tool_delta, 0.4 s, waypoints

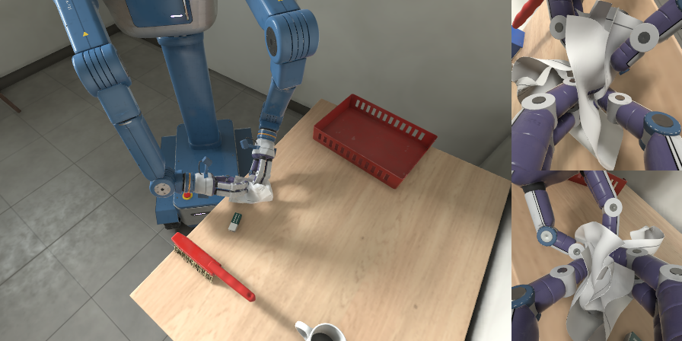R -54 738 506, 95 28 13, 26 -51 -82, 12, tips 0 -14 143, 12 14 145, -12 16 145. L -15 752 512, -24 53 -82, -46 68 57, 0, tips 0 7 146, 12 -2 148, -12 -5 146. Camera 799, -1 80 61, 100 2 0

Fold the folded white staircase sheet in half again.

R500505501500500500504t500498501i500501500m500501501 L501501499500500500500t500478488i500517491m500514493
